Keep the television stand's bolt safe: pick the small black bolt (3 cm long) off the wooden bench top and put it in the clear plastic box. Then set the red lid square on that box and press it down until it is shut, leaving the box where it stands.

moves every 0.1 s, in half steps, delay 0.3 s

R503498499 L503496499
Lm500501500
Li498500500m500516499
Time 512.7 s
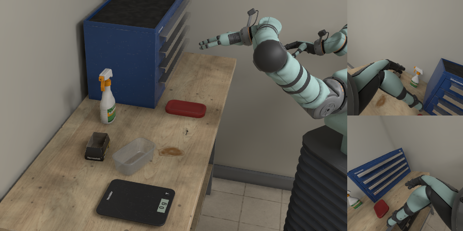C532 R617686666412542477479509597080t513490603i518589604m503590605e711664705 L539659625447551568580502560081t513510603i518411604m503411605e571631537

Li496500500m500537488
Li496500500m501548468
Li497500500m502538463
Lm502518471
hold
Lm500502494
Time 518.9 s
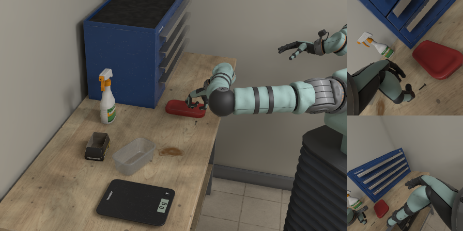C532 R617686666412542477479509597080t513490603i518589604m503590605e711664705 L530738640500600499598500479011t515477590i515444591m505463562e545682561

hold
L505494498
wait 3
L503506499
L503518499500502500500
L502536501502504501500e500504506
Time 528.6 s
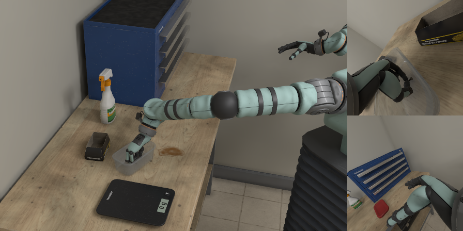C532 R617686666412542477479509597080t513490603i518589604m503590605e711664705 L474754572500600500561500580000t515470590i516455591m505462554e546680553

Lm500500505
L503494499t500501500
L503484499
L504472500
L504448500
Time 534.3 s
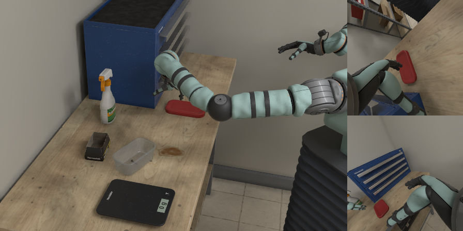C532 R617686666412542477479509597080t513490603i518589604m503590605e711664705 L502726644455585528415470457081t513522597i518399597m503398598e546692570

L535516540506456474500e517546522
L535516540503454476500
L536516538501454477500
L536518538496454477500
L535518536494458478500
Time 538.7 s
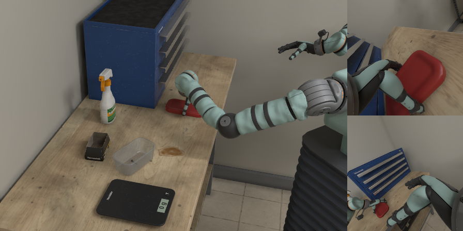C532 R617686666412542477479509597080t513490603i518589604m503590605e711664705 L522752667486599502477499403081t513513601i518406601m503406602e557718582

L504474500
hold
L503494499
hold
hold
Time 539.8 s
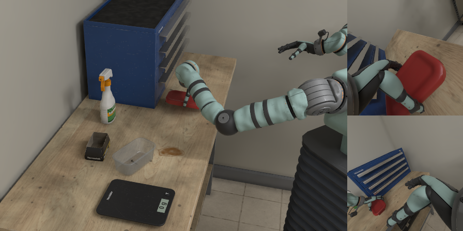C532 R617686666412542477479509597080t513490603i518589604m503590605e711664705 L522741665486599502477499403081t513513601i518406601m503406602e555714580

L469472418503476499500
L459480414503470499500
L456484413502466501500
L454488412502466501500
L452492411502466501500e513506447
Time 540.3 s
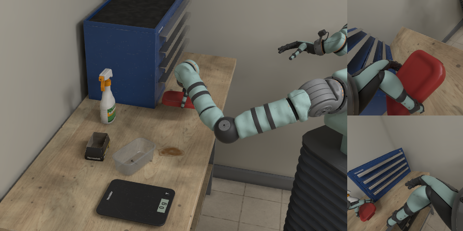C532 R617686666412542477479509597080t513490603i518589604m503590605e711664705 L517732647486599502489500401081t513513601i518407601m503406602e553712564

L452494411502464501500
L452494411502464501500
L452496411502464501500i499510504m500504501
L454498412502464501500
L453500409502464501500
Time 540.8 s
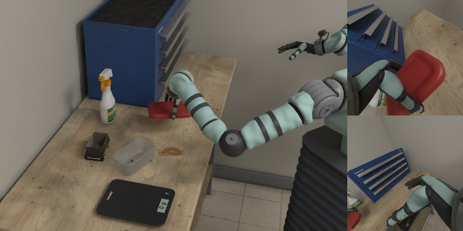C532 R617686666412542477479509597080t513490603i518589604m503590605e711664705 L503730623485599500521503402081t513513601i518407601m503406602e556713547

L453504409502464501500
L452506411501464503500
L452508411501464503500t499492502
L454508412502466501500
L457508420502468501500
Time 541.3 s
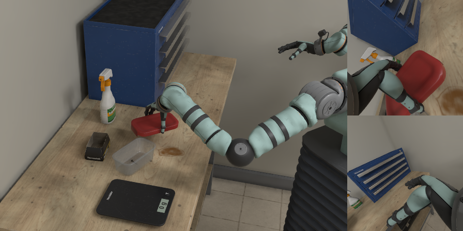C532 R617686666412542477479509597080t513490603i518589604m503590605e711664705 L490731598486599498553506415081t513513601i517405601m503407602e560713536

L463508431501472503500t499493502
L475506451499480502500
L486502471500488500500t500494501i500510503m501503501
L495498487500494500500i500508503m501502501
Lt500495501
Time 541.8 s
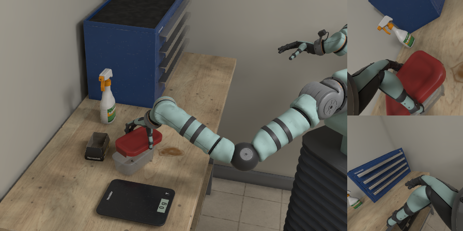C532 R617686666412542477479509597080t513490603i518589604m503590605e711664705 L477734576486599497575509435081t513513601i517406601m503407602e562713532

Li499509503m500503501
Lt499495501i499511503
L504498500499500502500t499495501
L504506500497498503500i500509503
L504512500t499493502i500510504m500504501
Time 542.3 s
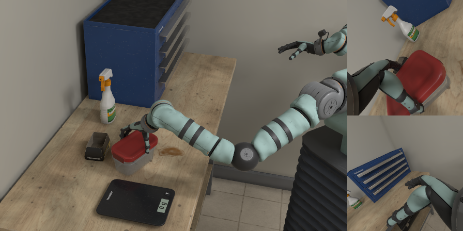C532 R617686666412542477479509597080t513490603i518589604m503590605e711664705 L475734572486599496579508439081t513513601i518405601m504407603e562713531

L506514502497500503500
L506514502497500503500i499511504
L502508501497498501500t500493502i499509503m500503500
L498500499t500496501i499507502m500501500
L494496498t500498500i500505501m500500499e496490500
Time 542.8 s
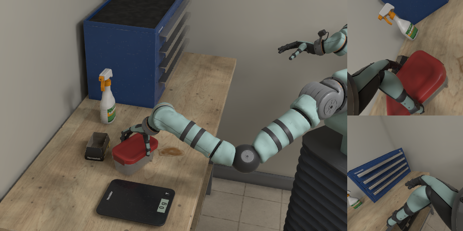C532 R617686666412542477479509597080t513490603i518589604m503590605e711664705 L475738572484598493579508440081t513514601i518406602m504407603e563715532

L494498498t500499500e494486498
L499500497500500496500t500498500i500506502m500501500
L501502498499500491500t500493502i500509503m500503501
L502504501497500490500t500490503i499510504
L502504501497500490500t499489503i499511504m500505501
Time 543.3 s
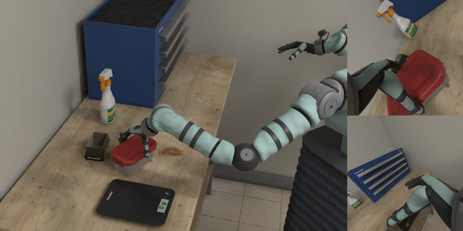C532 R617686666412542477479509597080t513490603i518589604m503590605e711664705 L473739572485599492580507440081t513515601i518406601m504406602e563714532

hold
Lt500489503i500512504m500504501
Li500511503
Lt500491502i500510503
Lt500493502i500509503m500503501
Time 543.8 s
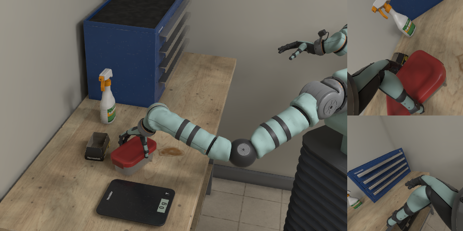C532 R617686666412542477479509597080t513490603i518589604m503590605e711664705 L473740572492599491580501440081t513514601i518406602m504407603e560711533

L503500499
L503502499
L503508499t500494501
L503514499t500495501i499509503
L503518499t500496501i500508503
L503522499t500495501i500510504
L501522498498500499500t500492502i500514505m500505501
L501520498t501491502
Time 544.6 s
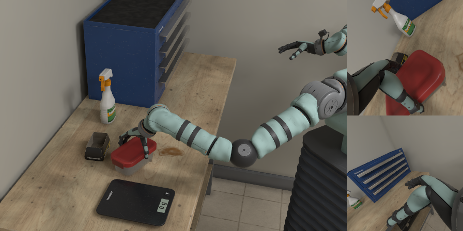C532 R618686666412542477479509597080t513490603i518589604m503590605e711664705 L474741572491599491580501440081t513513601i517405601m503407603e561712534

Lt501487503i500515505m500504500
hold
L501516498
L501512498
L499506497
L501498498
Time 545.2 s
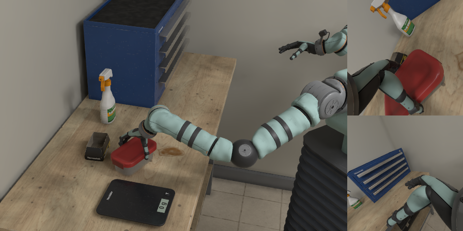C532 R618686666412542477479509597080t513490603i518589604m503590605e711664705 L474742572491599490580502440081t512513601i517404600m503407602e561713534

L501490498
L501484498
L503484499
L504484500t499487503i500512504m500504501
hold
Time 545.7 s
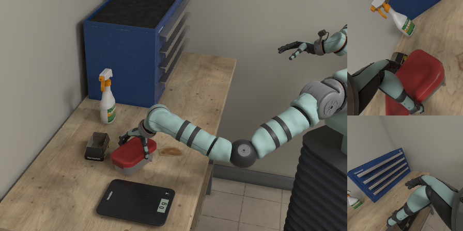C532 R617686666412542477479509597080t513490603i518589604m503590605e711664705 L473741572491599490580501440081t513513601i517405601m504407602e561712533

hold
hold
hold
L503500499
L504504500
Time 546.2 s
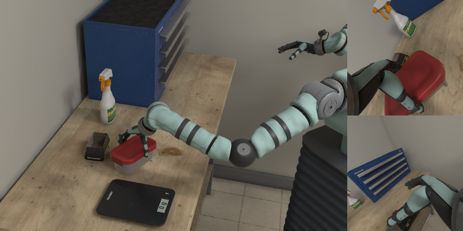C532 R617686666412542477479509597080t513490603i518589604m503590605e711664705 L473739572492599490580501440081t513513601i518405601m503407602e560711533

L504504500
L504502500t500491502i499509503m500503501
Lt500497501i500503501m500501500
L503498499t500501500i501500500m500499500
Lt500502499i501499499m500499499
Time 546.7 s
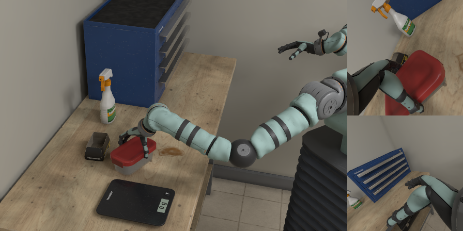C532 R617686666412542477479509597080t513490603i518589604m503590605e711664705 L473741572492599490580501440081t513513601i518405601m504407602e561711533

Lt500502499i500499499m500498498
Lt497502499i500498499m500497498
Lt504506497i500496497m500495497
Lt501507496i500496497
Lt500506496i500498499
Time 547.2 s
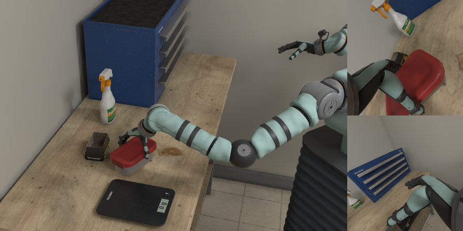C532 R617686666412542477479509597080t513490603i518589604m503590605e711664705 L474741572492599490580501440081t513515600i518403599m504405601e561712533

Lt498503498m500498499
hold
L503490499
L503480499
L503466499501500503500
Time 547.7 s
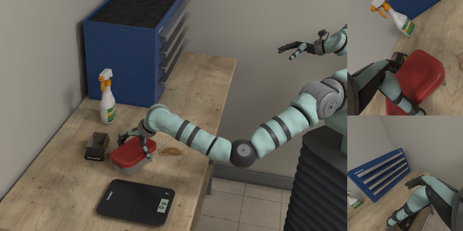C532 R617686666412542477479509597080t513490603i518589604m503590605e711664705 L474741572492599490580501440081t513522596i518399597m504400599e561712533

L503456497500500504500
L503450493501500513500
L502448490502500520500
L501452487502500527500
L500454485502500533500
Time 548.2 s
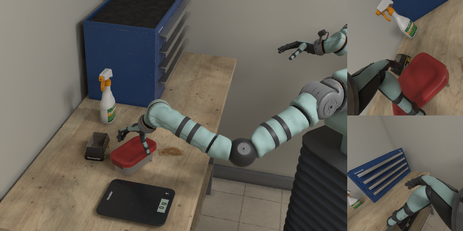C532 R617686666412542477479509597080t513490603i518589604m503590605e711664705 L473736572490599490580502440081t512523597i518399598m504399598e560709532

L500456483500500537500
L499458482500500537500
L500462483502500533500
L502466486501498529500
L500476489501498520500
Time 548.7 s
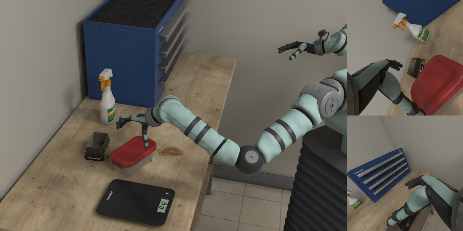C532 R617686666412542477479509597080t513490603i518589604m503590605e711664705 L472723568464593492577524440081t512523597i518399598m504399598e566713526

L500484494501500513500
hold
hold
hold
hold
